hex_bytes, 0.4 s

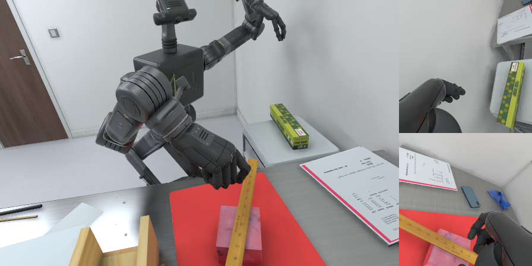R 2 326 367, 3 100 6, 93 0 -37, 26, tips 16 18 106, 17 75 108, 6 44 74, -10 40 66, -22 39 60. L 269 198 1102, 0 100 0, -77 0 63, 96, tips 15 12 123, 21 -106 124, 4 -106 125, -13 -107 122, -28 -104 102. Camera 560, -6 50 87, 99 11 0

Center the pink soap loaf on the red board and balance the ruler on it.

8535AD65B7F7752921B9C800800800800800800800800800800800800800800800800800800800800800000800800800800800800800800800800800800800800800
